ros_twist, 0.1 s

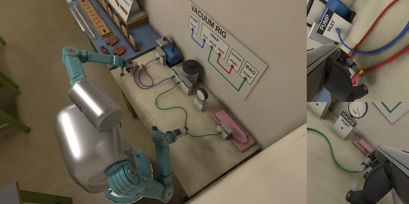R 432 -127 93, 12 0 -99, 99 2 12, 14, tips 17 26 106, 17 68 108, 6 43 74. L 423 517 12, 0 21 -98, -100 2 0, 4, tips 18 -33 107, 18 -59 109, 6 -44 67. Base. Camera 172 -425 1179, 19 46 -87, 88 -48 -6

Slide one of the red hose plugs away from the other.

right_twist: {linear: {x: 0.000, y: 0.000, z: 0.000}, angular: {x: 0.00, y: 0.00, z: 0.00}}
right_gripper: {position: 0.014}
right_thumb: {thumb_x: 0.000, thumb_y: 0.000, thumb_z: 0.000}
right_index: {index_x: 0.000, index_y: 0.000, index_z: 0.000}
right_middle: {middle_x: 0.000, middle_y: 0.000, middle_z: 0.000}
left_twist: {linear: {x: -0.027, y: -0.001, z: -0.005}, angular: {x: 0.00, y: 0.00, z: 0.00}}
left_gripper: {position: 0.000}
left_thumb: {thumb_x: 0.000, thumb_y: 0.000, thumb_z: 0.000}
left_index: {index_x: 0.000, index_y: 0.000, index_z: 0.000}
left_middle: {middle_x: 0.000, middle_y: 0.000, middle_z: 0.000}
cmd_vel: {linear: {x: 0.000, y: 0.000}, angular: {z: 0.00}}
